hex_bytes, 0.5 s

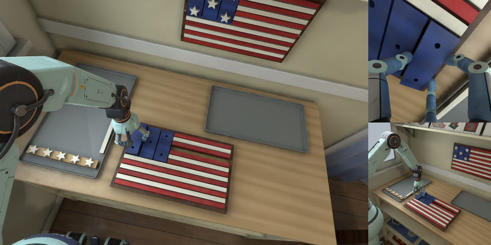R -117 771 332, 15 99 -6, -97 16 21, 60, tips 0 -42 147, 30 21 146, -29 21 145. Base. Camera 1647, 9 88 46, 99 -10 0

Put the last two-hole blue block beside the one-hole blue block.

8027FF7FB80080080069E8007977FC88783680073284180A800800800
